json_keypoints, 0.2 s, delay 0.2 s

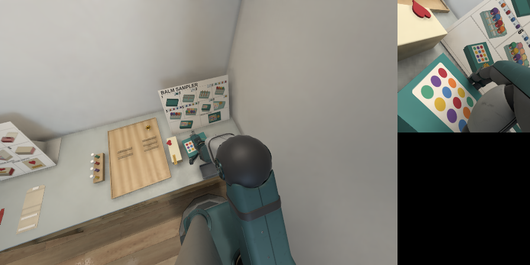R 50 543 32, 10 13 -99, -13 98 12, 96, tips 15 -19 119, 21 112 121, 4 111 122. Base. Head 72 62. Camera -40 234 802, 15 44 -88, 95 -32 0
{"arm": {"points": [38.1, 528.0, 150.9, 57.1, 486.3, 25.7, 42.1, 600.6, 39.2], "thumb": [14.7, -18.9, 119.1], "index": [20.9, 112.1, 120.6], "middle": [3.7, 111.3, 122.3]}, "base": [0.0, 0.0, 0.000], "head": [1.248, 1.085]}

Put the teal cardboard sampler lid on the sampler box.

{"arm": {"points": [38.2, 527.8, 149.1, 57.0, 486.4, 23.8, 41.9, 600.6, 37.4], "thumb": [16.5, -23.4, 116.6], "index": [20.9, 117.5, 117.4], "middle": [3.7, 116.5, 118.8]}, "base": [0.3, 0.0, 0.000]}
